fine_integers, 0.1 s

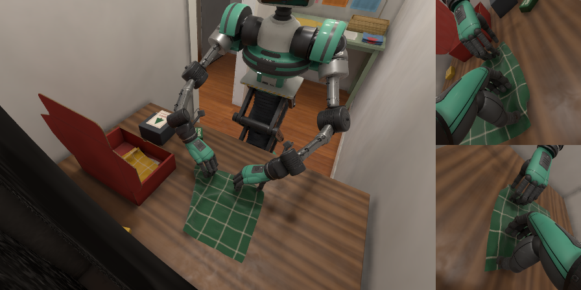R 582 -26 38, 1 0 -100, 10 99 1, 51, tips 15 14 124, 21 80 125, 4 80 125, -13 81 122, -27 82 109. L 566 158 29, 1 0 -100, -18 98 -1, 51, tips 15 -14 125, 21 -80 126, 4 -80 125, -13 -80 122, -28 -82 109. Base. Camera 1037 272 694, -63 -34 -70, -51 86 4
58174,-2562,3793,1581,31311,77,5096,1494,1387,12426,2110,7956,12529,358,8010,12478,-1258,8068,12175,-2736,8243,10945,56550,15791,2851,-2840,31188,-86,5093,1504,-1395,12450,2086,-7999,12560,375,-7978,12533,-1252,-8046,12186,-2776,-8217,10907,0,0,0

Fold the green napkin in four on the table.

57997,-2515,3080,1764,31292,89,5130,1520,1341,12428,2112,7940,12527,361,8014,12474,-1289,8052,12182,-2794,8245,10935,57796,16252,3078,-2856,31196,-108,5032,1568,-1382,12487,2144,-7976,12573,373,-7981,12529,-1250,-8052,12183,-2767,-8216,10931,-4,-4,1
